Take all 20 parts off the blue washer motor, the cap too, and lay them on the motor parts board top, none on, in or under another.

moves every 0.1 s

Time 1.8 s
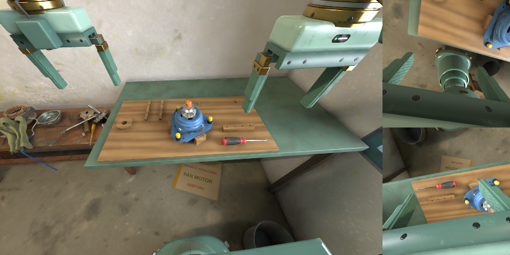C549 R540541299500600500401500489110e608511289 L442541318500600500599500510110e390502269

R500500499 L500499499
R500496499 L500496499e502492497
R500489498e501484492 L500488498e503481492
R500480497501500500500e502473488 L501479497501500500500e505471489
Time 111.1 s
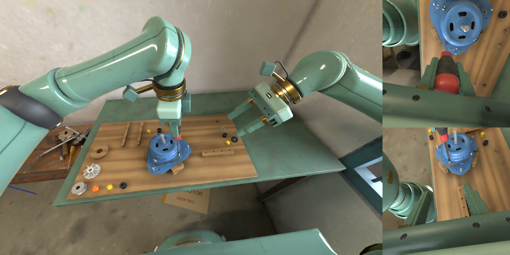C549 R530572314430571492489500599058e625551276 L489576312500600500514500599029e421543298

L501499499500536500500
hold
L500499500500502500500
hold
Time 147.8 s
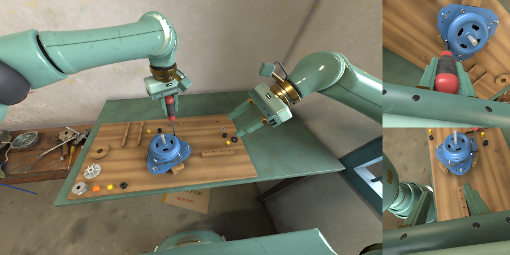C549 R530573315430571492489500599058e625551276 L482577334500600501413500450029e420524297

L501501499500444499500
L501501499500444499500
L501500499500443499500
L501500499500443499500
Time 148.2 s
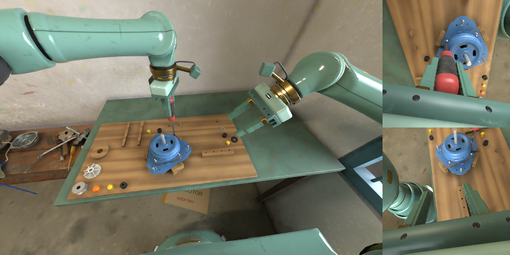C549 R530573315430571492489500599058e625551276 L482577334500600500489500401029e422515295

L501501499501443499500
L501501499501444499500
L500501500500444499500
L501501500500444500500
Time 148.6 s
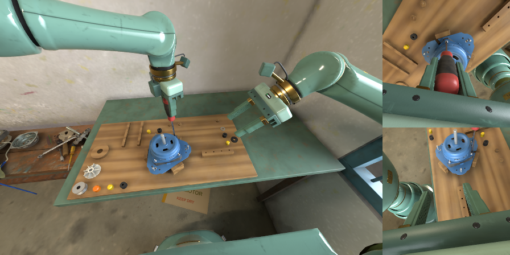C549 R530573315430571492489500599058e625551276 L482577334500600500567500426029e424508293

L501501499501444500500
L501500499501444500500
L501500500501444499500
L501501500500444500500
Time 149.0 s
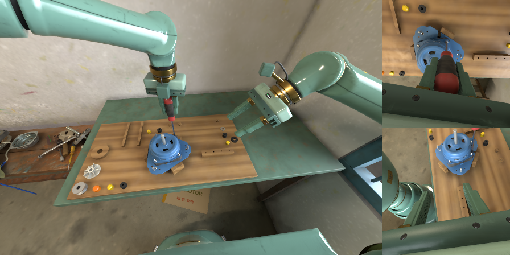C549 R530573315430571492489500599058e625551276 L482577334500600500600500500029e429500290

L501501500500444500500
L501501500501444500500
L501501500501443500500
L501500500501444500500
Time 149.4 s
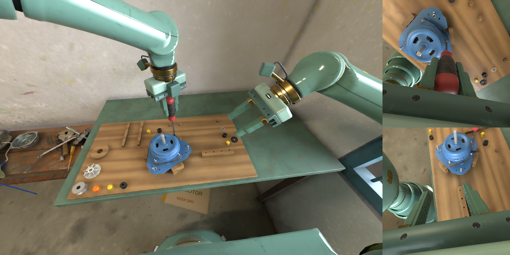C549 R530573315430571492489500599058e625551276 L483577334500600499567501574029e436494286

L501501500501448500500
L500501500501467500500
hold
hold
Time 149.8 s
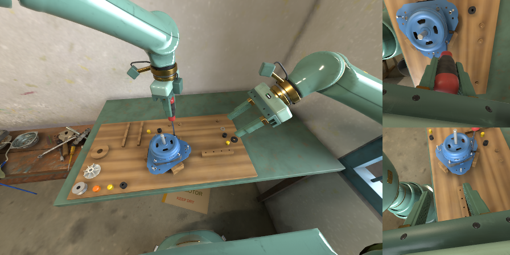C549 R530573315430571492489500599058e625551276 L483577334500600500522500597029e439491284

hold
L500497500500507500500e493503502
L500495500500517500500e484509506
L500495499500536500500e469525515
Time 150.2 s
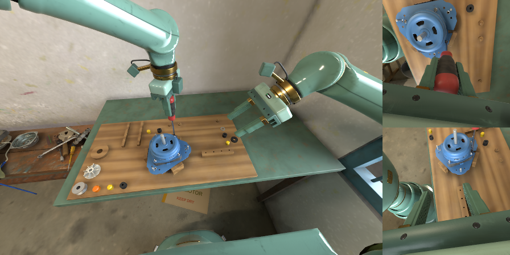C549 R530573314430571492489500599058e625551276 L483576334500600500533500594029e436493285

L500498498500552500500e460543522
L498499500500558500500e468542518
L498500501500560500500
L500500500500560500500
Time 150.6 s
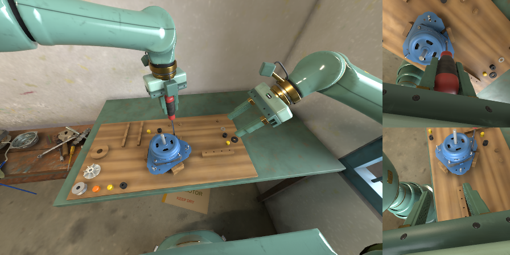C549 R530573314430571492489500599058e626551276 L483576334500600500587500550029e424508292

L500499499500560500500
L499500499500560501500
L499500499500560501500
L500500499500560500500
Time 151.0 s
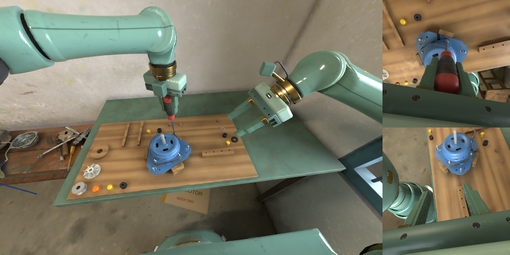C549 R530573314430571492489500599058e625551276 L482576334500600500593500464029e421517295

L500500500500560500500
L500500500500560501500
L500500500500561501500
L500500500500561501500
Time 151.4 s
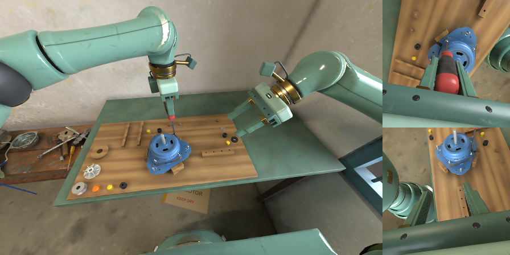C549 R530573314430571492489500599058e625551276 L482576334500600500530500405029e420527297

L500500500500560500500
L500500500500560500500
L501500500500560501500
L501499499500561501500
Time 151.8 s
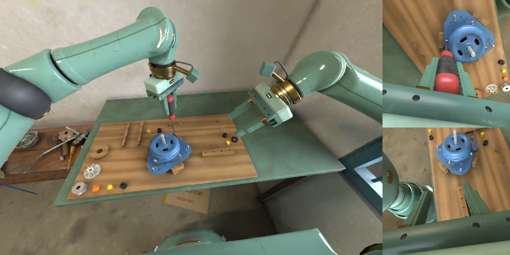C549 R530573314430571492489500599058e625551276 L483576334500600500435500424029e421535298

L501499499500560500500
L501500500500560500500
L500500500500560500500e505513501
L501500499500561501500e503506500
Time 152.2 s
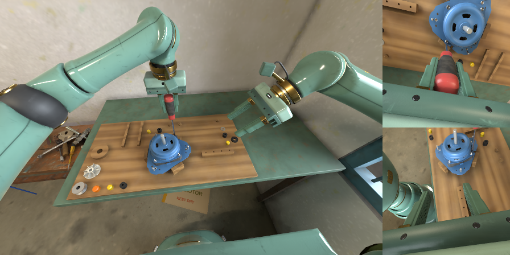C549 R530573314430571492489500599058e625551276 L483576334500600500400500492029e423543299

L501499499500560501500e501500500
L501499499500561500500e501500500
L501499499499560500500e500499500
L500499499500560500500e500499500
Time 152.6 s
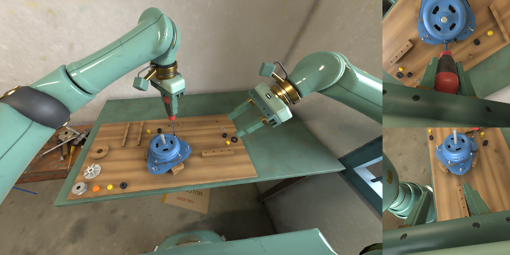C549 R530573315430571492489500599058e625551276 L483576334500600500440500580029e423543299

L500500499500560500500
L500499499500560500500
L501500498499557501500
L500500499500536501500
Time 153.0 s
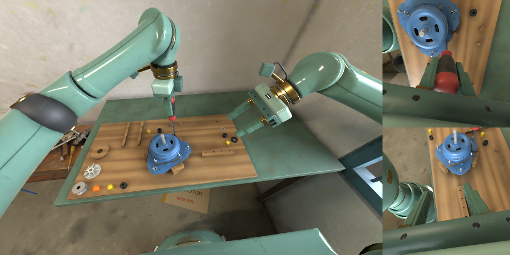C549 R530573315430571492489500599058e625551276 L483576334501600500513500599029e425548299

L500500499500513500500
hold
hold
hold
L501500499
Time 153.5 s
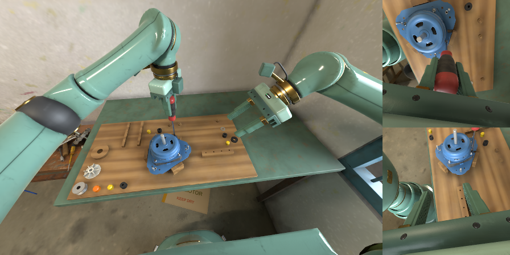C549 R530573315430571492489500599058e625551276 L483576334500600500534500594029e426549299

L501502498
L501504498
L501505499
L501504500499494500500
